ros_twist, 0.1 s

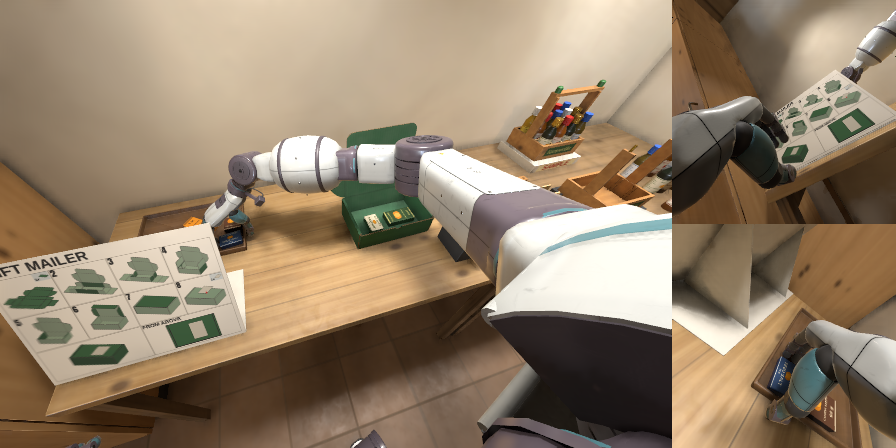R 767 -52 814, 0 0 -100, 21 98 0, 89, tips 22 3 154, 30 113 155, 6 113 154. L 387 319 849, 85 -18 -50, -49 11 -86, 44, tips 21 -26 153, 30 -90 155, 6 -90 155. Base. Head -35 49. Camera 175 -44 1449, 53 -37 -76, -57 -82 0

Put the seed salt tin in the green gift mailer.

right_twist: {linear: {x: 0.000, y: 0.001, z: 0.018}, angular: {x: 0.00, y: 0.00, z: 0.00}}
right_gripper: {position: 0.090}
right_thumb: {thumb_x: 0.000, thumb_y: 0.000, thumb_z: 0.000}
right_index: {index_x: 0.000, index_y: 0.000, index_z: 0.000}
right_middle: {middle_x: 0.000, middle_y: 0.000, middle_z: 0.000}
left_twist: {linear: {x: 0.000, y: 0.000, z: 0.000}, angular: {x: 0.00, y: 0.00, z: 0.00}}
left_gripper: {position: 0.044}
left_thumb: {thumb_x: 0.000, thumb_y: 0.000, thumb_z: 0.000}
left_index: {index_x: 0.000, index_y: 0.000, index_z: 0.000}
left_middle: {middle_x: 0.000, middle_y: 0.000, middle_z: 0.000}
cmd_vel: {linear: {x: 0.000, y: 0.000}, angular: {z: 0.00}}
head: {pan: 0.00, tilt: 0.00}
